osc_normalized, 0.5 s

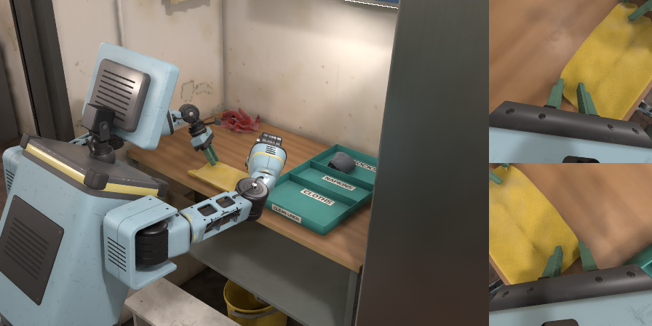R 714 -53 17, 20 42 -89, 88 -47 -3, 31. L 707 157 22, 18 -43 -89, -88 -47 4, 26. Base. Camera -555 -1113 969, 66 58 -47, 66 -75 0

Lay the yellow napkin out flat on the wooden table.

[-0.003, 0.006, -0.006, -0.011, -0.018, -0.015, 0.43, -0.003, -0.011, -0.026, 0.015, -0.019, 0.014, 0.45, 0.000, 0.000, 0.000]
